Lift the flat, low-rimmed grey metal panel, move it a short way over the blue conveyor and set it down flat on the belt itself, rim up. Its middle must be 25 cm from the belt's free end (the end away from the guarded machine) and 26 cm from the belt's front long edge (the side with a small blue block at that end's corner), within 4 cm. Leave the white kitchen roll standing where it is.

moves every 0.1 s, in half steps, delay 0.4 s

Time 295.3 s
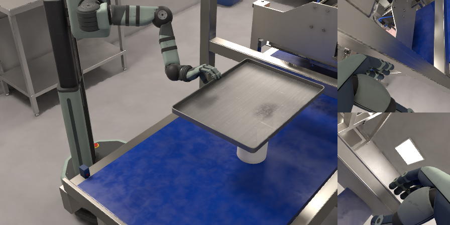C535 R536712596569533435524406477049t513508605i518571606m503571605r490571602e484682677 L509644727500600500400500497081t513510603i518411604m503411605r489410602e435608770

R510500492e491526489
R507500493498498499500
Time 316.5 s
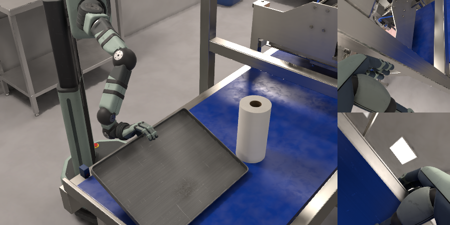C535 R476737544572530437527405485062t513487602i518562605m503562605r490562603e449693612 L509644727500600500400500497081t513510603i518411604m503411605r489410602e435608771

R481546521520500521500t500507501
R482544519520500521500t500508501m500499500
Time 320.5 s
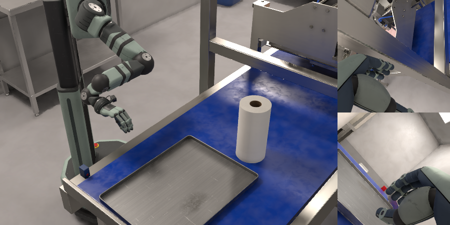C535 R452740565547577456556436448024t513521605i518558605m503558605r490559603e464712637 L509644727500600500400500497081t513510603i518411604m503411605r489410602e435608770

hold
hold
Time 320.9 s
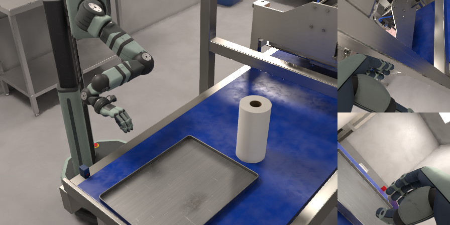C535 R452740565547577456556436448024t513521605i518558605m503558605r490559603e464712637 L509644727500600500400500497081t513510603i518411604m503411605r489410602e435608770

hold
hold
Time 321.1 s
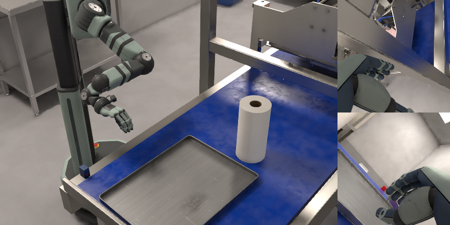C535 R452740565547577456556436448024t513521605i518558605m503558605r490559603e464712637 L509644727500600500400500497081t513510603i518411604m503411605r489410602e435608770

done
